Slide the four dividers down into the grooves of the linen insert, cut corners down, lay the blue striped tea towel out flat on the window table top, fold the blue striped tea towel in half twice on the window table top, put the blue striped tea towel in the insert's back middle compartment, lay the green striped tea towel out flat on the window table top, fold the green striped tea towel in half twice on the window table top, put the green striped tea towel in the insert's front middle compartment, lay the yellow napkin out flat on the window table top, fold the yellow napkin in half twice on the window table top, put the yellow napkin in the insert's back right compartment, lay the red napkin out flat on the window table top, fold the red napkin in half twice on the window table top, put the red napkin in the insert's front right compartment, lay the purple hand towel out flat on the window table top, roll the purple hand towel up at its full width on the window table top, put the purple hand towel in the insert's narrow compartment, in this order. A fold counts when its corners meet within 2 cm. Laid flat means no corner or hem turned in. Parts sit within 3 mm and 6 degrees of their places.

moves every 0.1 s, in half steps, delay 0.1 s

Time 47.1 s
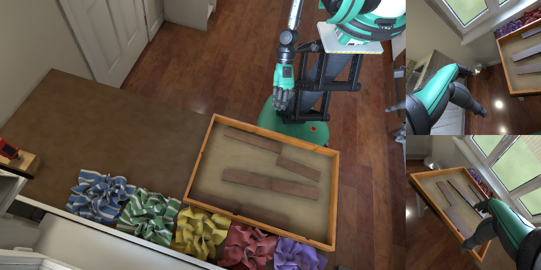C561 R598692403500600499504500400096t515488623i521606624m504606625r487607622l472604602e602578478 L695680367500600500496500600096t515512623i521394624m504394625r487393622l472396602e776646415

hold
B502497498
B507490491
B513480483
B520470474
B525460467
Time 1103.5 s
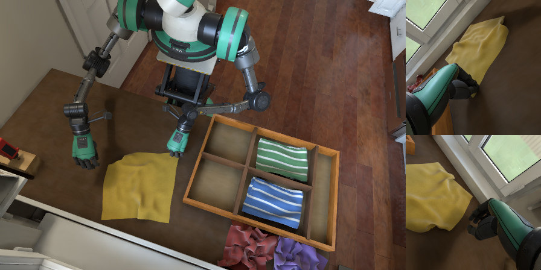C561 R418735347501600491518491402010t515535624i521560625m504560625r488559621l473561609e404714454 L492755368499600497548503588000t514453624i522449626m506454625r488453622l473451610e584723419

R544536483500478500500t500501500i500499500m500499500
R542538483500480500500t501508497i499496499m500497499
R535542485500484500500t500499500i500501500m499500500
R526546489500490500500t500505499i500498500m500499500
R517544492500494500500t499493502i500502501m500501501
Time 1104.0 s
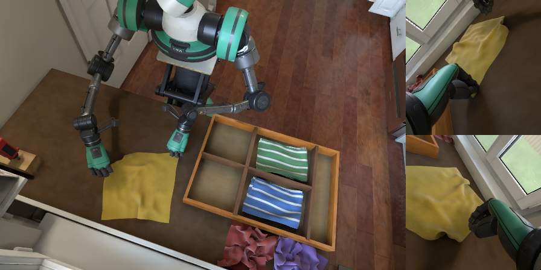C561 R429745343503600492535492407000t516543622i521555624m504556624r488558621l472560609e409715450 L492755368499600497548503588000t514453624i522449626m506454625r488453622l473451610e584723419

R509540496t500499500i500501500
R507530498t499494502i500501501
R505520497t500497501
R502510499
hold
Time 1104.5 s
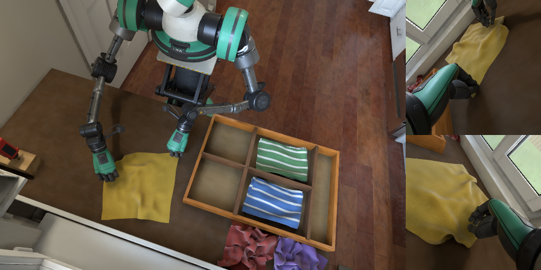C561 R432754341503600492538492408005t515537624i521557626m504557625r488558621l472560609e412717449 L492755368499600497548503588000t514453624i522449626m506454625r488453622l473451610e584723419

hold
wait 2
R500502500 L503504503
hold
R500504500
R500504500 L502504501
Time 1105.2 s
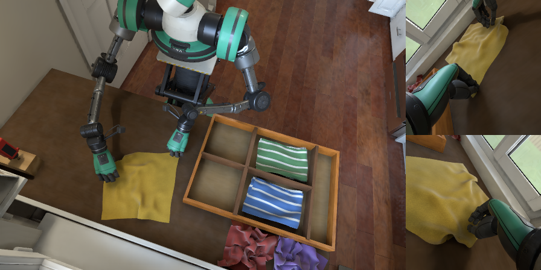C561 R432755341503600492537491408005t515537624i521557626m504557625r488558621l472560609e412717450 L492755369499600497548503588000t514453624i522449626m506454625r488453622l473451610e584723419

R500506500
L499504504
R499504502500498500500 L495504509500500500500
R497504503 L489504518
R495504505500496500500t500499501 L485504525499502502500
R492504506500494500500 L481504532498502501500
R490504506500494500500t499497501 L477504537498504501500
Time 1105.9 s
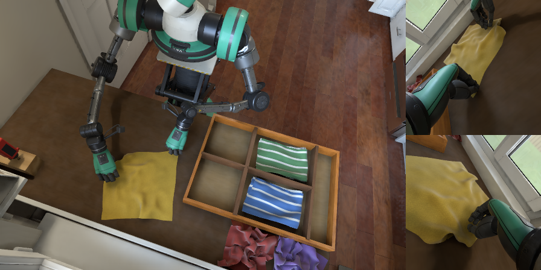C561 R432755342503600492539491408004t516538624i521557626m504557625r488558621l472560609e412717450 L490755371498600497548504587000t514453624i522449626m506454625r488453622l473451610e584724420

R490506507500494500500 L474504540498504501500
R489506509500494500500t499496501 L475506539498504501500
R491506510500492500500t499495501 L474506540
R491506510500492500500 L473506542500504500500
R491506510500494500500t499494501 L474506540500504500500
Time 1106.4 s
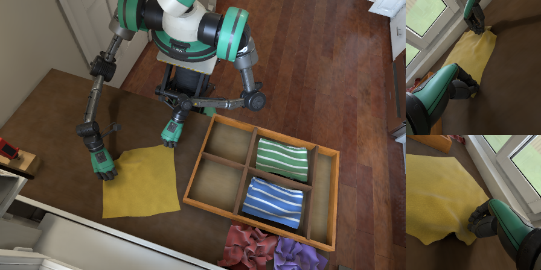C561 R430755344503600491544491411003t516539624i521557626m504557625r488558621l472560609e410716451 L484755381497600494551507586000t514453624i522449626m506454625r488453622l473451610e580727423

R492506512500494500500t499493501 L472506540500504500500
R492506512500494500500 L472506540500504500500
R492506512501492498500t499493502 L472506540500504500500
R494506513501492498500 L474506540500504500500
R496506513502494501500 L472504540
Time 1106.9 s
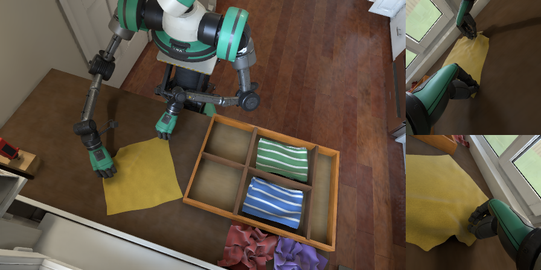C561 R428755346505599491550490414005t515537624i521557626m504557625r488558621l472560609e408717453 L477755391496600493554508584000t514453624i522449626m506454625r488453622l473451610e574730426

R498506514502494501500 L472506540500504500500
R500508515502492501500 L472506540
R501508517500492500500 L472504540
R504506516500494500500 L473506538502504501500
R504506516502496499500t502495501 L471506537
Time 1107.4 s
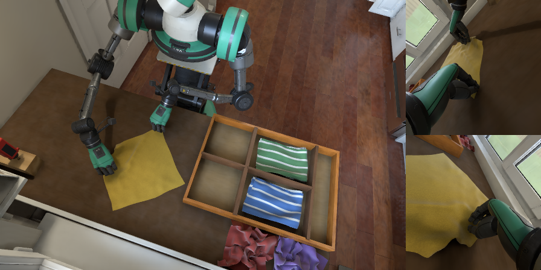C561 R428755349504600491555490417006t513536624i521557626m504557625r488558621l472560609e407717455 L470755400495600492556509583000t514453624i522449626m506454625r488453622l473451610e569733429

R506506514502496499500 L471506537
R506506514500494500500 L471506537501502498500
R508506515500494500500t503497501 L470504539500504500500
R510506515 L470504539
R511506513502496499500 L471506537500502500500
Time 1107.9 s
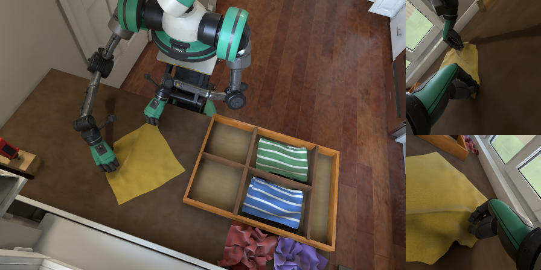C561 R429755353505600491559490420007t513535624i521557626m504557625r488558621l472560609e406717457 L463755410495600492558509581000t514453624i522449626m506454625r488453622l473451610e562735432

R513506514502494501500t503498501 L471506537
R512506516500494500500 L471504537502502499500
R514506516501494498500 L471504537502504499500
R515506515t503498501 L469504537
R518506516500494500500t503498501 L469504537500504500500
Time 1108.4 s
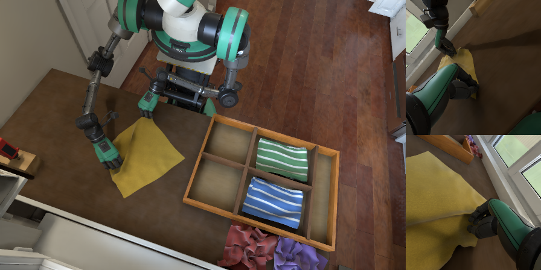C561 R432755356505600492562490422007t515535625i521557626m504557625r488558621l472560609e406718460 L456755419495600493559509580000t514453624i522449626m506454625r488453622l473451610e554737436

R525506522500494500500 L469504535
R532506526502492501500t502499500 L467504534500504500500
R537506525502492499500 L467504534500504500500
R539504524501492498500 L468504532502504501500
R540504526501492498500 L467504530502504501500
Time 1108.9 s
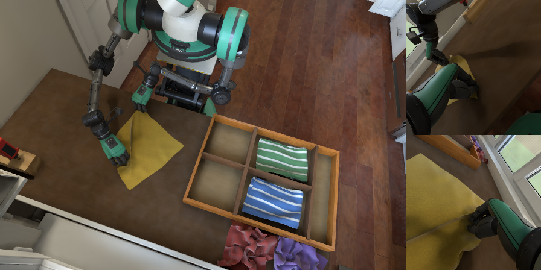C561 R439755361505600492566491426006t516536625i521557626m504557625r488558621l472560609e406720462 L447755427495600492562509578000t514453624i522449626m506454625r488453622l473451610e546737439

R539504525500492500500 L468504531
R532504519500494500500t501499500 L474504526500504500500
R525504515502496501500 L480504519
R520504512t501500500 L485504515
R512504508501498498500 L491504510
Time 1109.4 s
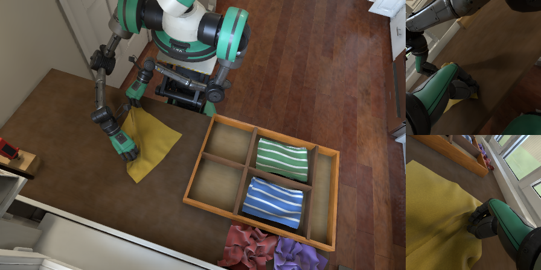C561 R448755366506600492570491430007t516535624i521557626m504557625r488558621l472560609e407721465 L440755434494600493564509576000t514453624i522449626m506454625r488453622l473451610e539737442

L496504505
hold
hold
Rt500500501
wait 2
R500504500t500500499
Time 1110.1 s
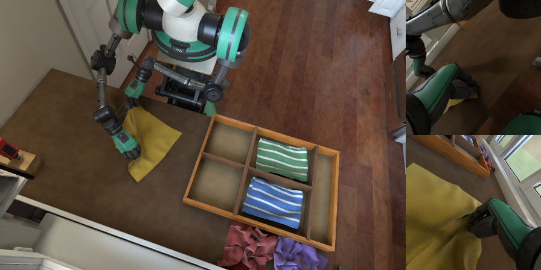C561 R449755367507600493571490430006t515536625i521557626m504557625r488558621l472560609e407722465 L439755435494600493564509576000t514453624i522449626m506454625r488453622l473451610e538737443

hold
hold
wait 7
Rt500501501
hold
hold
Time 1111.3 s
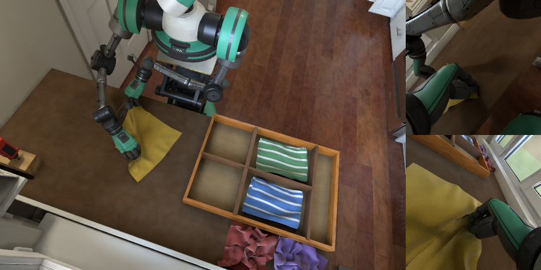C561 R449755367507600493571490430006t515536625i521557626m504557625r488558621l472560609e407722465 L439755435494600493564509576000t514453624i522449626m506454625r488453622l473451610e538737443

hold
hold
hold
Rt499500499
hold
hold
hold
hold
Rt500499500
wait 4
Rt500500501
hold
hold
